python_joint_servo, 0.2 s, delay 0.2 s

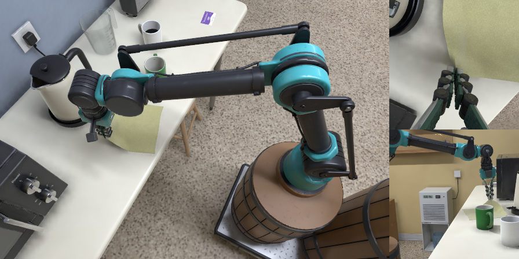R joints -22 30 104 -1 85 98, 886 233 972, 9 2 -100, -96 -25 -9, 2. Camera 464 468 1766, 19 -43 -89, -90 -44 2
arm.servo_j([-0.389, 0.521, 1.822, -0.015, 1.478, 1.710])
arm.gripper.move(0.002)

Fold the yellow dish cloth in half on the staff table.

arm.servo_j([-0.407, 0.297, 1.860, -0.042, 1.304, 1.733])
arm.gripper.move(0.003)
